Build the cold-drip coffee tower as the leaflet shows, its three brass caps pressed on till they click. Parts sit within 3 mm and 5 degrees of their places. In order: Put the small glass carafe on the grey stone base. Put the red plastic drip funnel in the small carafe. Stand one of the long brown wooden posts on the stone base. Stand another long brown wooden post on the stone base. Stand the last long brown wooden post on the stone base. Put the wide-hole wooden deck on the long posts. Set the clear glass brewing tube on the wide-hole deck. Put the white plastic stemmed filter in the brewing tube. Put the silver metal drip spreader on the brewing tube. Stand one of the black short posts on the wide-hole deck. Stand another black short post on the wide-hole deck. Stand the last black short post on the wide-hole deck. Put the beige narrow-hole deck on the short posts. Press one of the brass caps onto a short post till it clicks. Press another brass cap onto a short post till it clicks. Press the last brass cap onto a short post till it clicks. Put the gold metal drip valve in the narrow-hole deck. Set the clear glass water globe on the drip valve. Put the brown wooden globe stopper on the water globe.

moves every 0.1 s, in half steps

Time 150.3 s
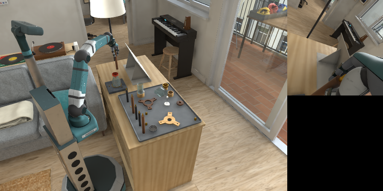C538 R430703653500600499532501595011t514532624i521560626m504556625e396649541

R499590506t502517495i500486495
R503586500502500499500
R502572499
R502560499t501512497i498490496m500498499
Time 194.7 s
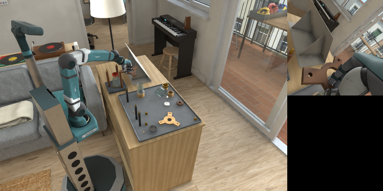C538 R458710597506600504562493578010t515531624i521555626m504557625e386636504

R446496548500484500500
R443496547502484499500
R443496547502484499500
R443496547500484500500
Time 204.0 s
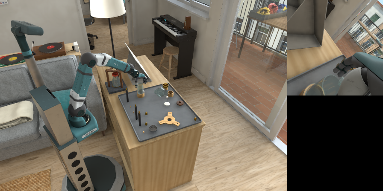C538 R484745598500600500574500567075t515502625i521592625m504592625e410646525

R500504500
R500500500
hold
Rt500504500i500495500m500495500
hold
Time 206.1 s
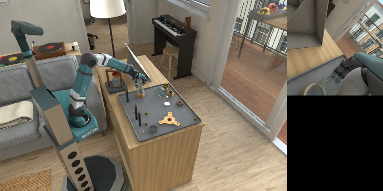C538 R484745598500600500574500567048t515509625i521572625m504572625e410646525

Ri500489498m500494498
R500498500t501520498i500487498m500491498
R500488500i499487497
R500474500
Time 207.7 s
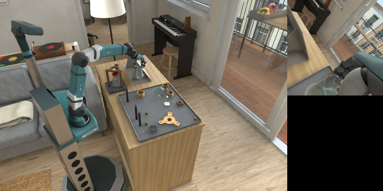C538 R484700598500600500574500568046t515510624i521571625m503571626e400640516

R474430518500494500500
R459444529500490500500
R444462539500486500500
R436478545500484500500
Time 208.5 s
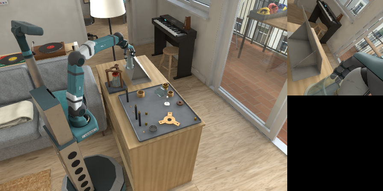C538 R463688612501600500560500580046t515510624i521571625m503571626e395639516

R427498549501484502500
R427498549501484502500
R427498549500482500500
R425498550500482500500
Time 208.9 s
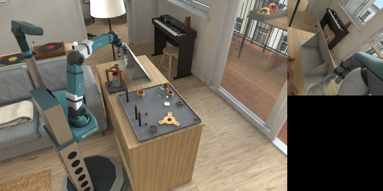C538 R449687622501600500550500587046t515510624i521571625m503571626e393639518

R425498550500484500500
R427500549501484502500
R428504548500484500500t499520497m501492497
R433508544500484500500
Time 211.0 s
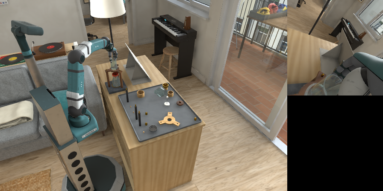C538 R427704638499600500535501593046t515510624i521571625m504571625e391642527

hold
hold
R499502498
R499504498
R499506498
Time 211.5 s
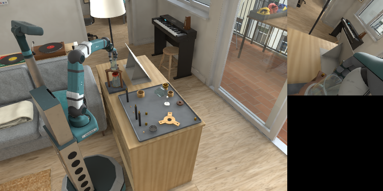C538 R427705638499600500535501593046t515510624i521571625m504571625e391642527

R500506500
R500508500
R502508499
R502506499
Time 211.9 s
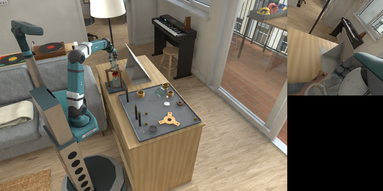C538 R427707638499600500535501593046t515510624i521571625m504571625e391642527

R502504499
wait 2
R500500500
Rt502521498
Rt502516499i499491498m500494499
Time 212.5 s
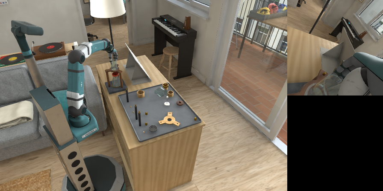C538 R427707638499600500535501593046t515510624i521571625m504571625e391642527

Rt500505500i500497500m500498500
Rt499499500i500501500m500501500
Rt499497500i500503500m500503500
Rt499495500i500505500m500505500
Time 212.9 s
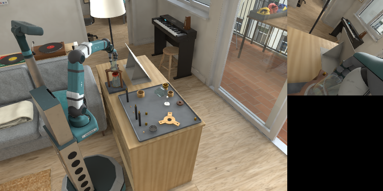C538 R427707638499600500535501593050t515507624i521572626m504572626e391642527

Rt500486499i500522499m500520499
Rt500488500i500519500
Rt501495500
Rt500504500
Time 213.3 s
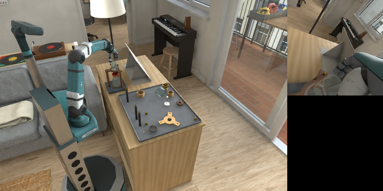C538 R427707638499600500535501593081t515495624i521592625m504591625e391642527

Rt500506500
hold
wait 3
R499486498
R499472498
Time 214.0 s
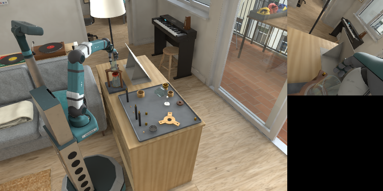C538 R427705638499600500535501593076t515501624i521593625m504592625e391642527

R500456500
R504446499
R521446488500504500500
R538454471500510500500
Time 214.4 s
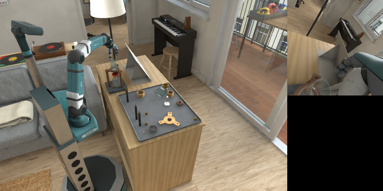C538 R429695636499600500537501593076t515501624i521593625m504592625e391641526

R559476452500514500500
R573498440500516500500t500501500m500499500
R581510434499518498500t500505500i500497500m500498500
R585512433499520498500i500496500m500495501
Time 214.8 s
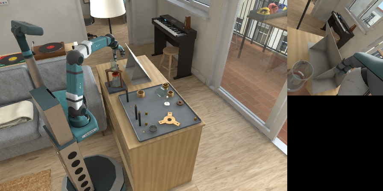C538 R444695624499600500548500588073t515504624i521591625m504591625e392639520

R588512434499520498500i500495500
R587512432499520498500t500503500i500498500m500498500
R587510432499520498500t500510500i500495500m500497499
R588510434499522498500t500505500m500495500
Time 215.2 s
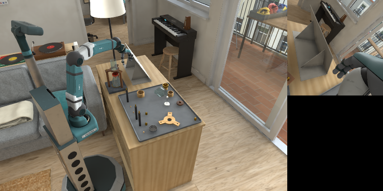C538 R460697611499600500560500580061t515510624i521586625m504587625e393639515

R586514435500522500500t500504500i500495500
R585518436499520498500t500503500i500495500m500495500
R584520439499520498500i500495500m500495500
R588524441499520498500t500504500i500495500m500495500
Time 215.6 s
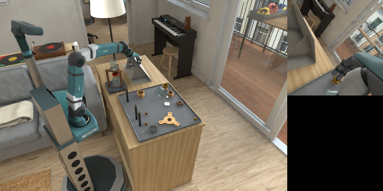C538 R477701599499600500572500570051t515514624i521580625m504580625e396639514

R590528444499520498500t500504500i500495500m500495500
R592532446499518498500t500509500i500495500m500495500
R591536449499518498500t500504500i500495500m500495500
R589536450500518500500t500504500i500495500m500495500
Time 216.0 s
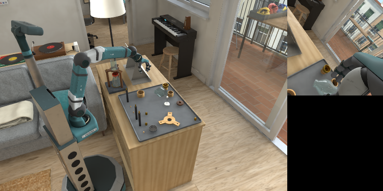C538 R495707589499600500580501560039t515520624i521574625m504574625e403641516

R589536450502518499500t500501500i500498500m500499500
R589536450500516497500t500507499i500496499m500498499
R592538450499516498500t500502500i500498500m500498500
R593538452499514498500t500505499i500495499m500497500
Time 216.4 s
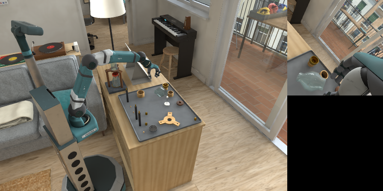C538 R513715579499600500587501550032t515524624i521571625m504571625e413645518

R592538453499514498500t500499500i500500501
R589538453502514499500
R583546454502514499500
R575558457500512500500m500501500
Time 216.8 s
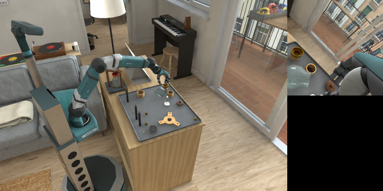C538 R531724570499600500591501541032t515524624i521571626m504570625e426652519

R560574468499508498500
R546588475500506497500
R525590487
R510582493i500500499
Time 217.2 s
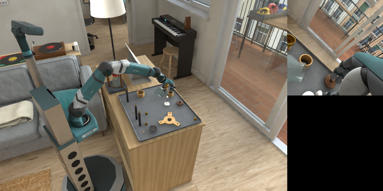C538 R539741566500600500593500537032t515524624i521571626m504571625e435659520

R500568497500500500500
R499556498
R499544498
R499530498
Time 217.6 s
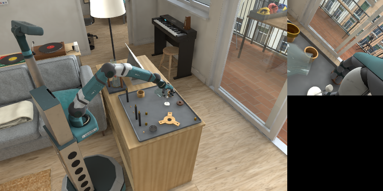C538 R539752566500600500593500537032t515524624i521571625m504571625e438663521

R499516498
hold
hold
hold
R500496500
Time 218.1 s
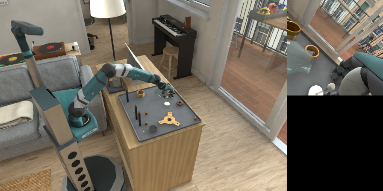C538 R539754565500600500593500537032t515524624i521571625m504571625e439663521

R500494500
hold
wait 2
Rt500504500i500496500m500495500
hold
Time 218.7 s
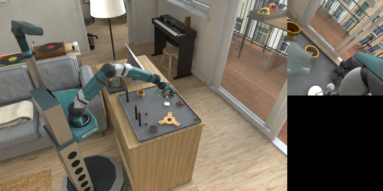C538 R539753565500600500593500537031t515524624i521570625m504570625e439663521

hold
Rt500503500i500496500m500495500
Rt500503500m500495500
Rt500503500i500496500m500495500
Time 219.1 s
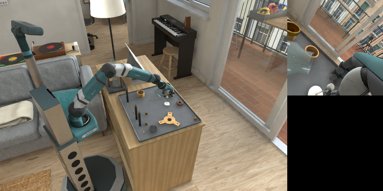C538 R539753565500600500593500537021t515528624i521565625m504564625e439663521

Rt500503500i500496500m500495500
Rt500503500i500496500m500495500
Rt500503500i500496500m500495500
Rt500504500i500496500m500495500
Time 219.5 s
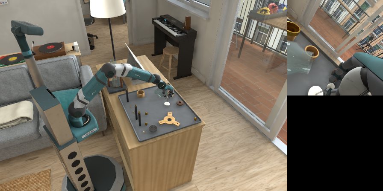C538 R539753565500600500593500537012t516532624i521561625m504558625e439663521

Ri500496500m500495500
Rt500504500i500496500m500495500
Rt499500500i501500500m500499500
Rt500505499i500498499m500500499
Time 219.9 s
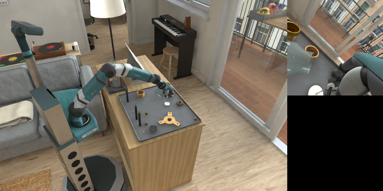C538 R539753565500600500593500537007t515533625i521558626m504553626e439663521

Rt500509497i500496498m500499498
Rt501511497i499494498m500497498
Rt501509497
Rt501509497i499493498m501496499
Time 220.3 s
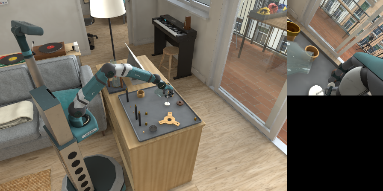C538 R539753565500600500593500537005t515536624i521558625m504554625e439663521

hold
hold
R501490502
R501478502
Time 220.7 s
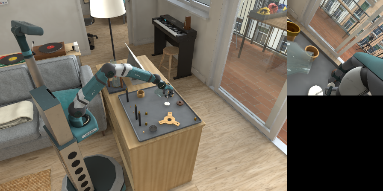C538 R539752565500600500593500537005t516535624i521557625m504553625e439663521

R500466500
R499460498
R499448498
R498438501
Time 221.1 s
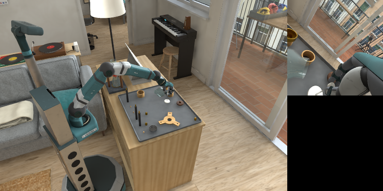C538 R539744565500600500593500537005t516535624i521557625m504553625e436660520

R498428501
R498420501
R498414501
R493412505
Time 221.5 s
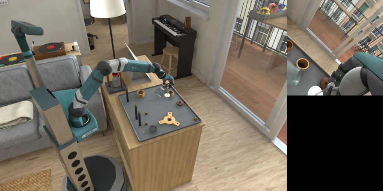C538 R538728566500600500593500537005t516535624i521557625m504553625e433657519

R481416511500496500500
R467422518500494500500
R451434524500492500500
R440446530500492500500
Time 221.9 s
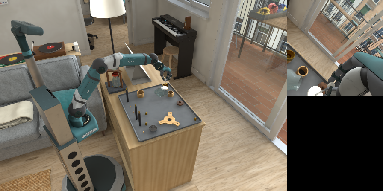C538 R532712569500600500591500541005t516535624i521557625m504553625e426652518

R431456534500490500500
R430460536498488501500
R431462538498488501500
R431462538501488502500
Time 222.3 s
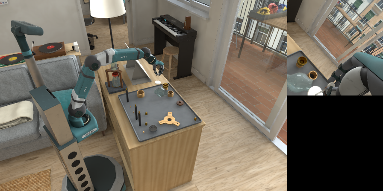C538 R518704576501600500588500548005t516535624i521557625m504553625e416646517

R429460538501488502500
R427460539500488500500
R427460539498486501500
R428460540500486503500
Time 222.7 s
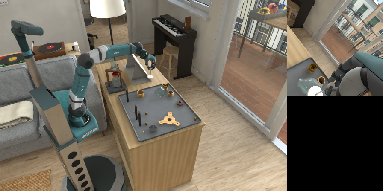C538 R504695583501600500583500556005t516535624i521557625m504553625e407642516

R427458542501486502500
R428458540501486502500
R428458540500486500500
R428460543500486500500
